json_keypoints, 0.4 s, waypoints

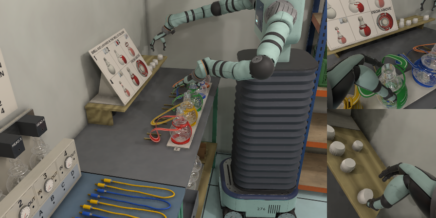R 624 -358 969, 0 0 -100, 100 7 0, 56, tips 13 5 104, 20 74 105, 5 74 105. L 404 175 936, -20 -52 -83, -97 20 11, 81, tips 10 -1 106, 23 -79 107, 4 -129 85. Base. Camera 397 1649 1596, 9 -88 -47, -100 -8 -5
{"right": {"points": [624.0, -357.4, 1089.4, 586.0, -360.2, 969.4, 662.2, -355.1, 969.5], "thumb": [12.6, 4.6, 104.1], "index": [20.0, 73.6, 105.5], "middle": [5.4, 73.7, 105.1]}, "left": {"points": [428.3, 236.6, 1036.0, 355.4, 184.5, 941.7, 453.4, 164.7, 930.5], "thumb": [10.3, -1.0, 105.9], "index": [22.5, -79.4, 107.2], "middle": [3.5, -129.2, 85.5]}, "base": [0.0, 0.0, 0.000]}

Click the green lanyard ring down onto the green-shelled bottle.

{"right": {"points": [624.6, -357.5, 1089.5, 585.7, -360.6, 969.8, 662.1, -355.0, 969.3], "thumb": [12.8, 4.7, 104.1], "index": [19.9, 74.2, 105.4], "middle": [5.7, 74.4, 105.0]}, "left": {"points": [430.1, 236.2, 1016.3, 357.2, 185.1, 922.4, 451.1, 165.2, 910.2], "thumb": [11.3, -8.4, 107.3], "index": [21.8, -74.3, 108.3]}, "base": [-0.2, -0.8, 0.000]}
